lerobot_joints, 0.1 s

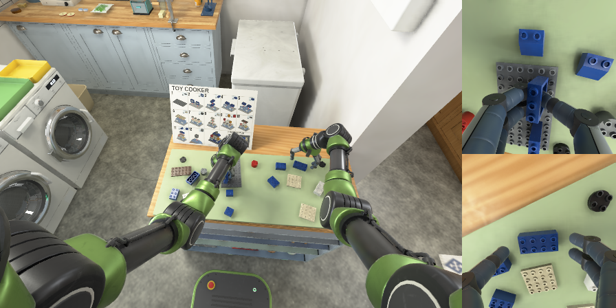R joints 13 33 52 40 -82 91, 665 -284 61, 0 0 -100, -32 -95 0, 82, tips 0 -50 145, 12 49 146, -12 49 147. L joints -21 23 66 -29 -105 -69, 556 72 45, -5 -13 -99, -9 99 -13, 0, tips 0 3 142, 12 -5 145, -12 -4 146. Torso joints 788. Base. Camera 107 5 902, 56 5 -83, 9 -100 0
{"right_j1.pos": 13.0, "right_j2.pos": 33.0, "right_j3.pos": 51.7, "right_j4.pos": 40.2, "right_j5.pos": -82.1, "right_j6.pos": 90.6, "right_grip.pos": 65, "right_thumb_x.pos": 0.0, "right_thumb_y.pos": -50.0, "right_thumb_z.pos": 145.3, "right_index_x.pos": 11.5, "right_index_y.pos": 48.8, "right_index_z.pos": 146.4, "right_middle_x.pos": -11.5, "right_middle_y.pos": 48.5, "right_middle_z.pos": 146.8, "left_j1.pos": -21.1, "left_j2.pos": 23.4, "left_j3.pos": 65.6, "left_j4.pos": -28.8, "left_j5.pos": -105.3, "left_j6.pos": -69.1, "left_grip.pos": 0, "left_thumb_x.pos": 0.0, "left_thumb_y.pos": 3.1, "left_thumb_z.pos": 141.8, "left_index_x.pos": 11.5, "left_index_y.pos": -4.7, "left_index_z.pos": 145.1, "left_middle_x.pos": -11.5, "left_middle_y.pos": -3.9, "left_middle_z.pos": 145.5, "t1.pos": 787.5, "forward.pos": 0.0, "left.pos": 0.0, "turn_left.pos": 0.0}

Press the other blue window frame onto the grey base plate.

{"right_j1.pos": 13.0, "right_j2.pos": 32.9, "right_j3.pos": 51.7, "right_j4.pos": 40.2, "right_j5.pos": -82.1, "right_j6.pos": 90.7, "right_grip.pos": 65, "right_thumb_x.pos": 0.0, "right_thumb_y.pos": -50.2, "right_thumb_z.pos": 145.3, "right_index_x.pos": 11.5, "right_index_y.pos": 49.2, "right_index_z.pos": 146.4, "right_middle_x.pos": -11.5, "right_middle_y.pos": 48.6, "right_middle_z.pos": 146.6, "left_j1.pos": -19.4, "left_j2.pos": 22.4, "left_j3.pos": 67.6, "left_j4.pos": -25.4, "left_j5.pos": -104.2, "left_j6.pos": -69.9, "left_grip.pos": 0, "left_thumb_x.pos": 0.0, "left_thumb_y.pos": -2.5, "left_thumb_z.pos": 139.3, "left_index_x.pos": 11.5, "left_index_y.pos": 1.7, "left_index_z.pos": 142.2, "left_middle_x.pos": -11.5, "left_middle_y.pos": 2.7, "left_middle_z.pos": 142.6, "t1.pos": 787.5, "forward.pos": 0.0, "left.pos": 0.0, "turn_left.pos": 0.0}
